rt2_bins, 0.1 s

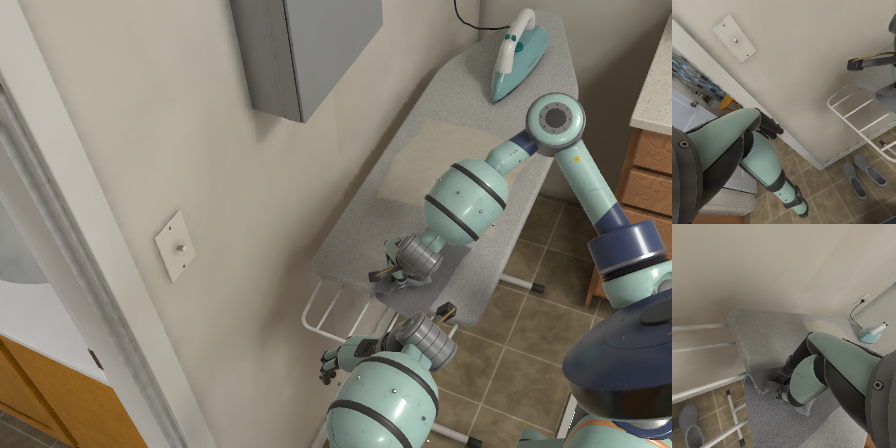R 515 -258 913, 1 -1 -100, 62 -79 2, 1, tips 11 34 124, 21 49 125, 4 51 127, -13 48 122. L 426 52 1062, 0 0 -100, -100 0 0, 96, tips 15 12 123, 21 -106 124, 4 -106 125, -13 -107 122. Camera 117 577 2097, 36 -57 -74, -89 -45 -8

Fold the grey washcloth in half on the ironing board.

0 126 130 128 128 128 128 142 128 110 130 128 143 129 128 144 129 128 141 128 128 128 128 128 128 128 0 128 128 128 128 128 128 128 128 128 128 128 128
